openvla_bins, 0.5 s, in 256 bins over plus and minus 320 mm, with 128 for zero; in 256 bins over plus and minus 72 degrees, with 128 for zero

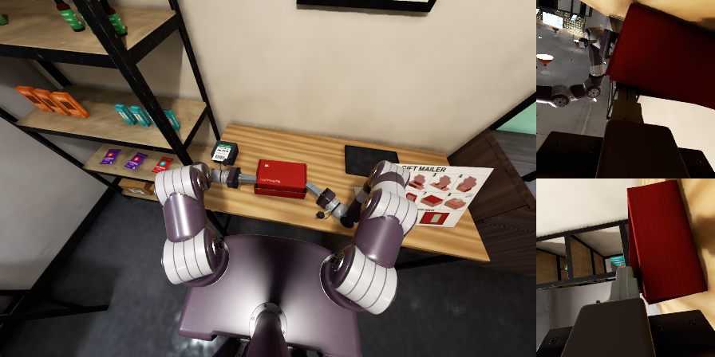R 192 32 842, -68 -62 39, 0 53 85, 0. L -67 5 855, 99 10 -5, 11 -77 63, 0. Base. Camera 828, 0 -53 -85

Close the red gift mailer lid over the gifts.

129 119 120 129 128 128 0 129 119 120 107 126 129 14 128 128 128
